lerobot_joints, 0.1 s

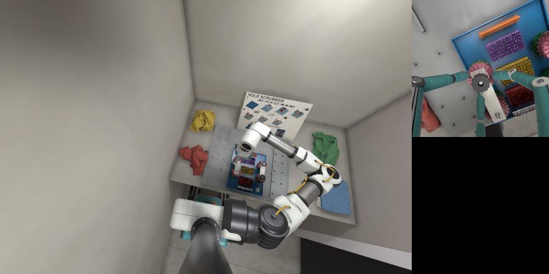R joints 60 52 -69 123 -108 97 35, 367 -151 912, 0 0 -100, -86 -52 0, 47, tips 0 -30 200, 26 15 199, -26 15 200. Torso joints 409. Base. Camera 45 2 1910, 40 7 -92, 16 -99 0
{"j1.pos": 60.2, "j2.pos": 51.7, "j3.pos": -69.3, "j4.pos": 122.6, "j5.pos": -108.0, "j6.pos": 96.7, "j7.pos": 35.3, "grip.pos": 27, "thumb_x.pos": 0.0, "thumb_y.pos": -29.9, "thumb_z.pos": 199.8, "index_x.pos": 25.8, "index_y.pos": 14.5, "index_z.pos": 199.4, "middle_x.pos": -25.8, "middle_y.pos": 15.4, "middle_z.pos": 199.5, "t1.pos": 408.6, "forward.pos": 0.0, "left.pos": 0.0, "turn_left.pos": 0.0}

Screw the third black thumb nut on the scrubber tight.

{"j1.pos": 62.7, "j2.pos": 52.4, "j3.pos": -72.3, "j4.pos": 122.5, "j5.pos": -107.0, "j6.pos": 94.9, "j7.pos": -1.4, "grip.pos": 27, "thumb_x.pos": 0.0, "thumb_y.pos": -29.8, "thumb_z.pos": 199.8, "index_x.pos": 25.9, "index_y.pos": 14.6, "index_z.pos": 199.4, "middle_x.pos": -25.7, "middle_y.pos": 15.4, "middle_z.pos": 199.6, "t1.pos": 408.6, "forward.pos": 0.0, "left.pos": -0.1, "turn_left.pos": 0.0}
